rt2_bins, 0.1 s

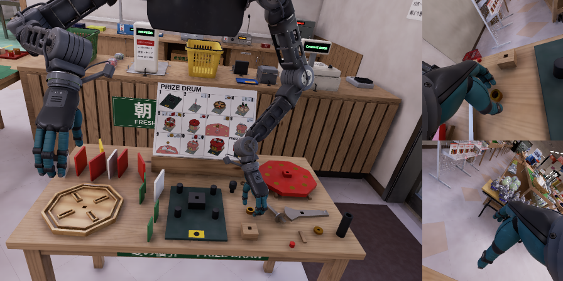R 594 -249 1174, 0 0 -100, 100 0 0, 96, tips 15 -12 123, 21 106 124, 4 106 125, -13 107 122. L 327 248 823, 2 -3 -100, -86 -51 0, 48, tips 15 -15 125, 24 -78 125, 7 -79 125, -10 -40 65. Base. Camera 1124 -11 1516, -88 9 -47, 5 99 10

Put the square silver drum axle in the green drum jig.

0 128 128 128 128 128 128 0 128 128 128 128 128 128 128 128 128 128 128 128 128 128 133 128 128 128 184 129 124 128 127 131 128 128 130 128 127 128 126 128 128 128
